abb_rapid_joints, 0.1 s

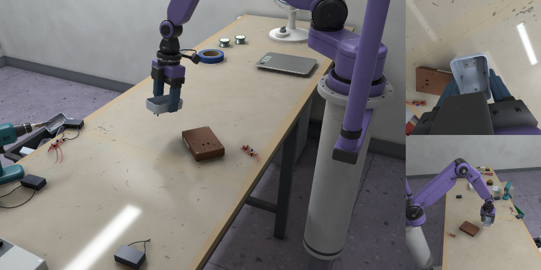R joints 42 -56 52 99 20 24 -73, 499 48 104, 6 16 -98, 94 -34 1, 61. Camera -83 890 634, 41 -74 -53, -88 -47 -2
MoveAbsJ [41.5,-56.4,51.8,99.3,19.7,24.2,-72.7], vmax, fine, tool0;
g_MoveTo 61.2;

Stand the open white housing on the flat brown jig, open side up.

MoveAbsJ [45.1,-61.6,51.0,101.2,21.4,26.2,-91.6], vmax, fine, tool0;
g_MoveTo 47.0;
